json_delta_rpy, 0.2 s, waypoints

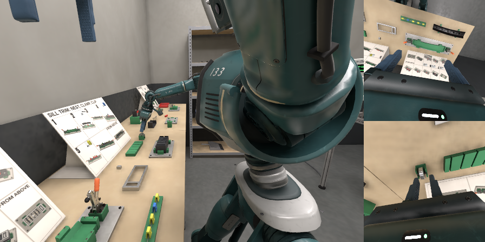R 463 -508 68, 30 0 -95, 0 100 0, 26. L 360 211 456, 0 0 -100, 0 100 0, 110. Base. Camera 193 468 386, 3 -96 -27, -100 -2 -2

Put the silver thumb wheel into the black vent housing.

{"right": {"position": {"x": 4.1, "y": -5.7, "z": -8.0}, "rotation": {"roll": -0.1, "pitch": 0.0, "yaw": -0.1}}, "left": {"position": {"x": -0.4, "y": 0.1, "z": 0.1}}}
